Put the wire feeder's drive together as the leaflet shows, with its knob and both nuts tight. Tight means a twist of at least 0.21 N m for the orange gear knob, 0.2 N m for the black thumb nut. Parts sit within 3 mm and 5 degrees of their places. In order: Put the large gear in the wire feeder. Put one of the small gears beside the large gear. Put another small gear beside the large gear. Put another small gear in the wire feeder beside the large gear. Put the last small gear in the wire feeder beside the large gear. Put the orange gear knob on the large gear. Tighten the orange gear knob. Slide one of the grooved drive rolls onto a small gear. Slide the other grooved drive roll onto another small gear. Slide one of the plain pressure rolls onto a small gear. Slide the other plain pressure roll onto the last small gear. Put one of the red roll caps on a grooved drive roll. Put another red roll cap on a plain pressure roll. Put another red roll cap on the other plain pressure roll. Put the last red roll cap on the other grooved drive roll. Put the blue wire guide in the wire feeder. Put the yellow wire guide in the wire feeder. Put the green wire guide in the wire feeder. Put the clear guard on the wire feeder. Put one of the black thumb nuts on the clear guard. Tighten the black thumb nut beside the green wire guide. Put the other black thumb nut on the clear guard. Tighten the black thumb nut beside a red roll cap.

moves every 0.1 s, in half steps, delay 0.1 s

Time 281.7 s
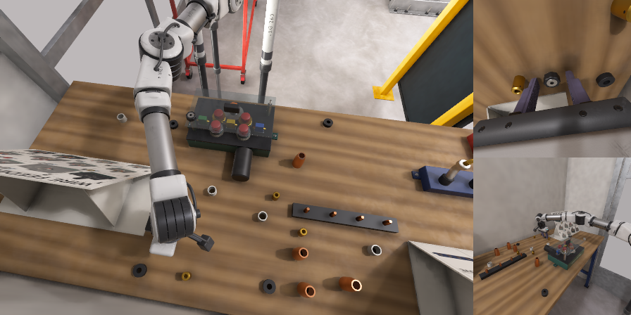C563 R453651273466594505485500401047e456588359

R500500500500500500468
hold
hold
hold
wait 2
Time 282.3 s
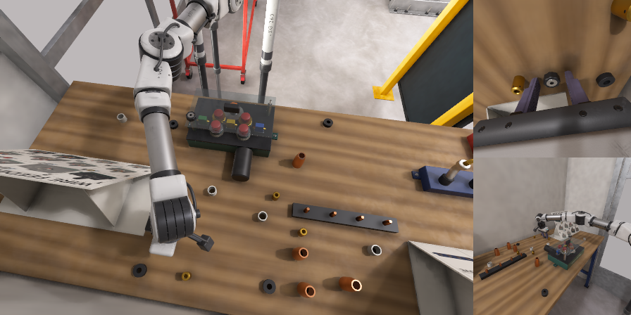C563 R453651273466594505485500401037e456588359

hold
hold
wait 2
R504472506
R512444516500498500500
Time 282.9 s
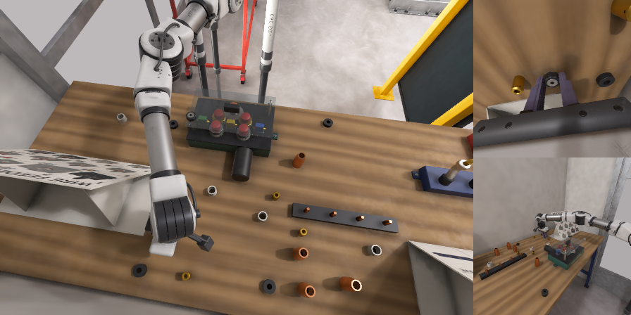C563 R453651273466594505485500401025e455586359

R531436537500486500500
R546446559500474500500
R556458574500468500500
R562466580502466500500
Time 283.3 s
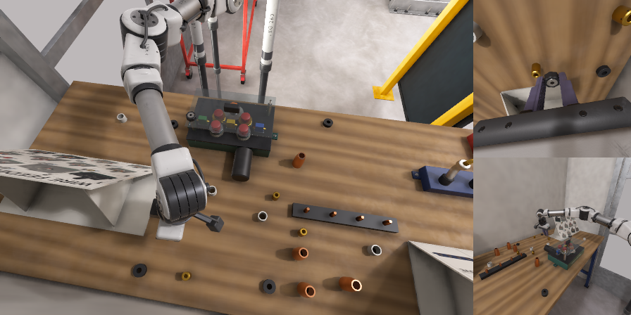C563 R459640280465594501495499400025e447578364

R564470582502464500500
R564472580502464500500
R564472580502466500500
R564472580502466500500
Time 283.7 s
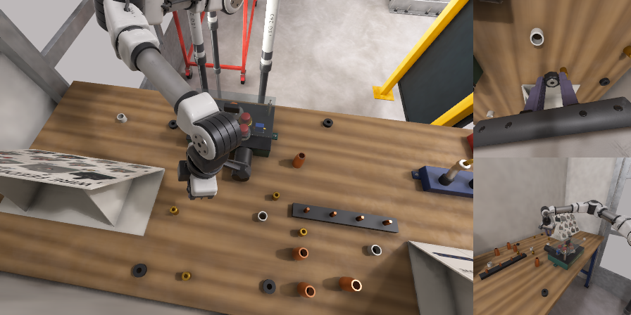C563 R473633297466594491522499402025e437568374

R564472582502464500500
R564470582502464500500e478502517
R564470580502464500500e480512511
R564472578502466500500
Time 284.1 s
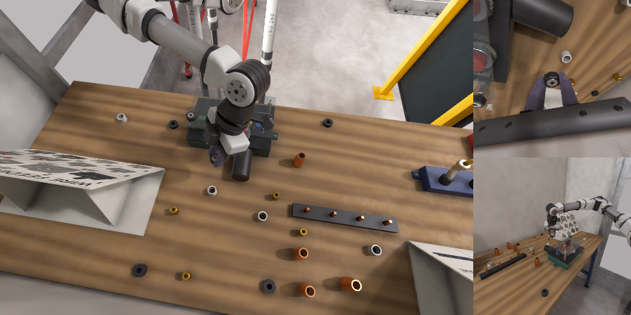C563 R487626315469594483547500412025e433563380

R566472580502466500500
R566470580500464500500
R566472580502464500500
R566472580502464500500
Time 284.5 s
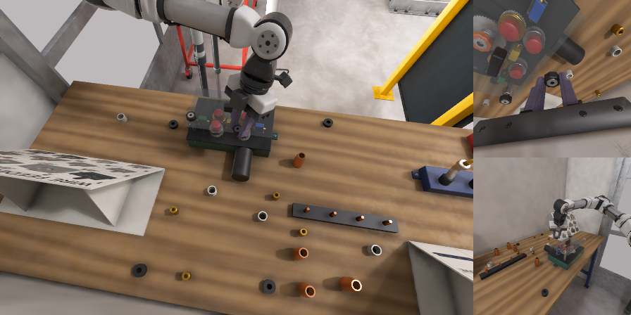C563 R502619334475594475571500429025e433559382

R566472582502464500500
R566476582502466498500
R564490576502466498500
R558510566500470500500e529518465
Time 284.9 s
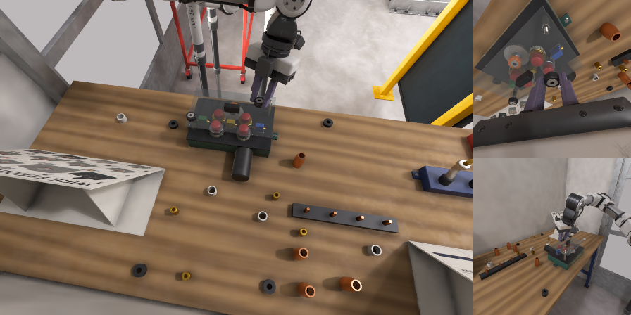C563 R515614349481594470585500447025e436556381

R535530541500482500500e521546459
R514542516e509544470
R502530502
hold
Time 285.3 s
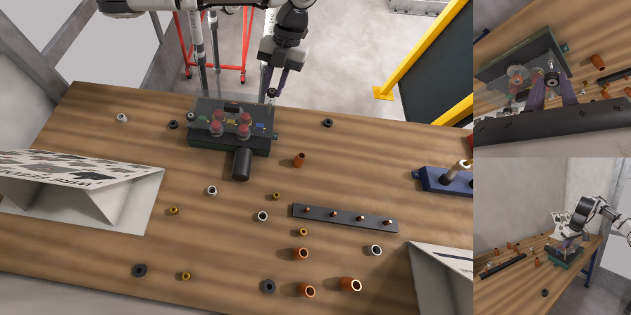C563 R523619359486594468592500460025e440562374

hold
R500500500
hold
R500502498
R500506496
R500508496
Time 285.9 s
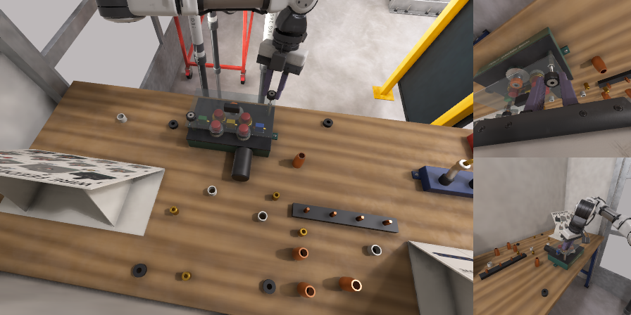C563 R523621358486594468592500460025e440563373

R500508498
R500510500
R500510500
R500508500
